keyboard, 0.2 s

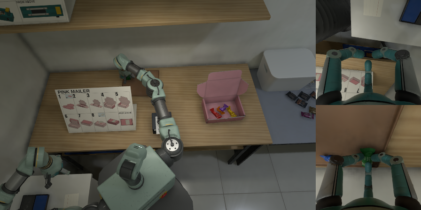R -261 1166 926, -1 95 30, -88 -15 46, 17, tips 0 -20 143, 13 8 141, -11 7 140. L -519 1031 234, 0 100 0, -76 0 -64, 21, tips 0 18 132, 16 -10 133, -16 -9 133. Base. Camera 1192, -3 86 50, 100 4 0

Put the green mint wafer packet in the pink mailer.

R> z32 thumb 0 -10 3 index 12 7 5 middle -9 5 4 L> x1
